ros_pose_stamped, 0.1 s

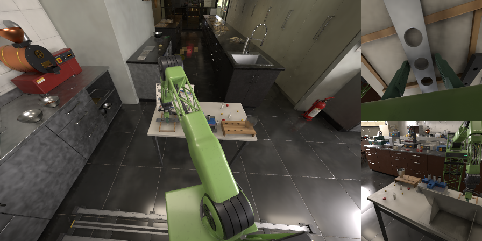R 919 141 14, 0 0 -100, 98 -19 0, 60. Base. Camera 19 179 938, 68 -13 -72, -19 -98 0
pose: {position: {x: 0.9188, y: 0.1410, z: 0.0136}, orientation: {x: 0.773, y: 0.635, z: 0.000, w: 0.001}}
gripper: {position: 0.0600}
base: {forward: 0.0000, left: 0.0000, turn_left: 0.000}

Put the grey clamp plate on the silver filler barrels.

gripper: {position: 0.0340}
base: {forward: -0.0001, left: -0.0001, turn_left: 0.000}
